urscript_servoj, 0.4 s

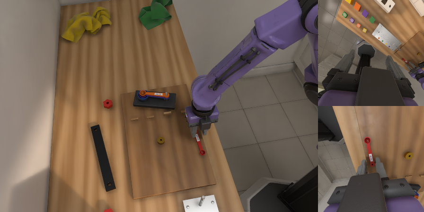R joints 160 12 -36 129 19 -33 -104, 330 -436 65, 3 5 -100, 91 -41 0, 28. L joints 141 -8 46 53 15 -114 78, 525 -21 346, 0 0 -100, 0 -100 0, 94. Torso joints 755. Base. Camera 681 -154 848, -32 -47 -82, -81 59 -2
servoj([2.7959, 0.2163, -0.6321, 2.2524, 0.3351, -0.5805, -1.8237]) # right
rq_move(179) # right
servoj([2.4626, -0.1357, 0.7969, 0.9231, 0.2705, -1.9896, 1.3612]) # left
rq_move(0) # left
set_torso([0.755])
set_base([0.000, 0.000, 0.0000])

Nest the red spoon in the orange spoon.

servoj([2.7202, 0.2797, -0.6072, 2.2345, 0.3153, -0.4885, -1.8476]) # right
servoj([2.4635, -0.1348, 0.7970, 0.9250, 0.2701, -1.9887, 1.3608]) # left
set_base([0.000, 0.000, -0.0002])
